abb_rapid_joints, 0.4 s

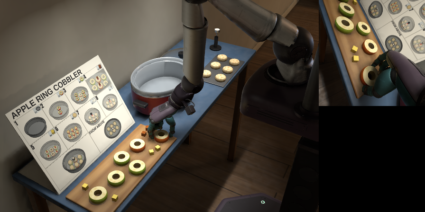R joints -35 58 -10 122 -23 -39 13, 401 219 28, 0 0 -100, 73 68 0, 35, tips 15 11 124, 15 78 125, 6 44 69, -10 40 61, -21 40 55. Torso joints 781. Base. Camera -172 1027 890, 47 -66 -59, -82 -57 -2
MoveAbsJ [-35.3,57.8,-9.7,122.5,-22.9,-39.5,12.8], vmax, fine, tool0;
g_MoveTo 34.6;
Set_thumb [14.9,11.3,124.4];
Set_index [14.7,78.3,125.3];
Set_middle [6.3,43.7,68.7];
Set_ring [-9.9,40.3,60.8];
Set_little [-20.8,39.9,55.0];
Set_torso [780.5];
Set_base [0.0,0.0,0.0];

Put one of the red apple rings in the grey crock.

MoveAbsJ [-33.5,47.8,-9.0,126.3,-27.3,-33.7,14.8], vmax, fine, tool0;
g_MoveTo 19.9;
Set_thumb [15.2,24.3,123.4];
Set_index [15.8,66.1,123.5];
Set_middle [6.3,43.7,64.2];
Set_ring [-9.9,41.4,57.3];
Set_little [-20.8,40.0,52.7];
